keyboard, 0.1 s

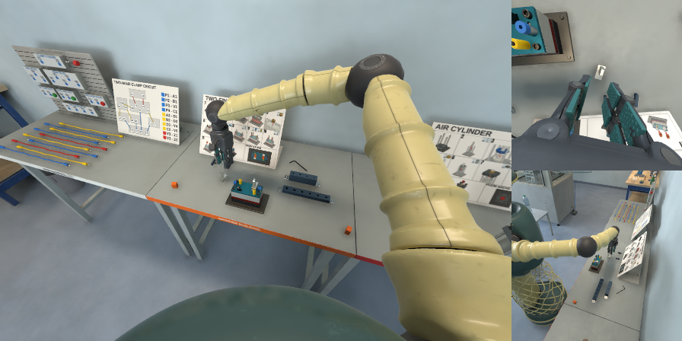R -136 595 651, 0 100 -1, -79 0 62, 31. Base. Head -6 45. Camera 705, 0 71 70, 100 0 0

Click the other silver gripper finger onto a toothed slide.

> z2
